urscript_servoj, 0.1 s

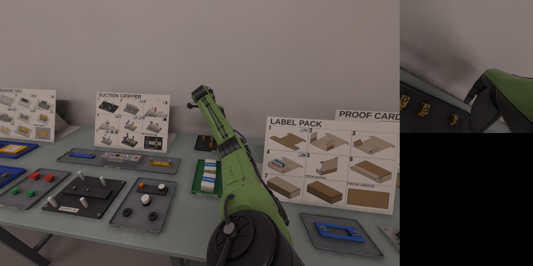R joints 48 63 63 -108 30, 371 -719 114, -35 -4 -93, 9 -100 1, 19, tips 15 23 125, 15 70 125, 6 43 74, -10 40 66. Torso joints 567. Base. Head -58 31. Camera 97 -77 485, 45 -73 -52, -85 -52 0
servoj([0.8389, 1.0986, 1.1072, -1.8908, 0.5280])
rq_move(205)
set_thumb([0.015, 0.023, 0.125])
set_index([0.015, 0.070, 0.125])
set_middle([0.006, 0.043, 0.074])
set_ring([-0.010, 0.040, 0.066])
set_torso([0.567])
set_base([0.000, 0.000, 0.0000])
set_head([-1.0195, 0.5476])

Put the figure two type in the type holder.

servoj([0.7965, 1.1225, 1.0314, -1.9142, 0.6347])
rq_move(206)
set_index([0.016, 0.070, 0.125])
set_base([0.000, 0.000, -0.0002])
set_head([-1.0182, 0.5481])
